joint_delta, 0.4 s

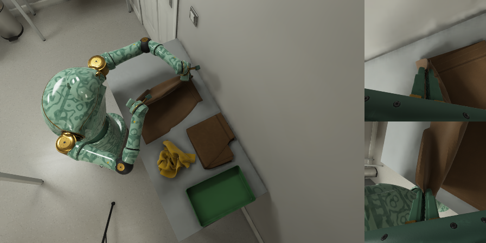R joints 110 13 -68 104 -96 102 -10, 393 68 979, -33 42 -85, 88 -19 -44, 4. L joints 108 47 -77 84 107 -127 80, 663 384 902, 25 35 -90, 12 -94 -33, 5. Torso joints 151. Base. Camera 692 -408 2224, -1 33 -94, 98 20 6

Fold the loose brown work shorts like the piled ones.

R433601484508510487392499 L495390468382485482517498 B500500500
